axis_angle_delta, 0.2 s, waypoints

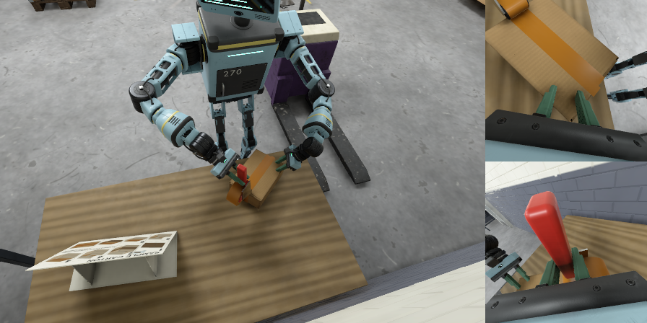R 672 -174 306, 65 60 -46, 63 -77 -12, 22. L 554 56 120, -19 -54 -82, -94 34 0, 35. Base. Camera 1065 -351 1115, -49 21 -84, 30 95 5

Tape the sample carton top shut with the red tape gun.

right position: 0.1 0.1 -0.3; rotation: -0.98 -0.19 0.08 0.5; gripper: 0.0
left position: 0.0 0.0 -0.9; rotation: 0.94 0.17 0.31 0.6; gripper: 3.6
base: 0.0 0.0 0.0
